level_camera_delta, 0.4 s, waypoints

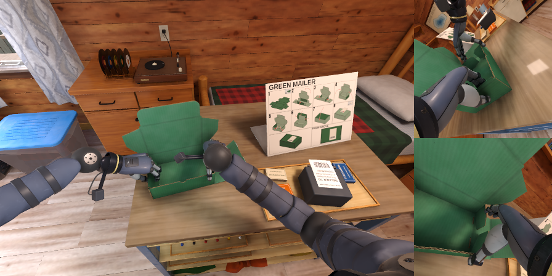R 7 562 421, -1 99 10, -3 -10 99, 96, tips 15 -20 119, 21 113 120, 4 113 122, -12 114 118, -29 111 98. L -199 582 363, 15 97 19, -95 19 -25, 16, tips 15 -30 127, 24 -62 125, 6 -60 126, -10 -40 65, -21 -39 59. Base. Head -12 46. Camera 632, 0 72 70, 100 0 0

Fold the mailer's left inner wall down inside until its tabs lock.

R501511498494500499500t500500500i500484505m500500500r500500500l500500500 L502502501502501494484t505457482i498515495m499516490r500500498l500500498 B500500500
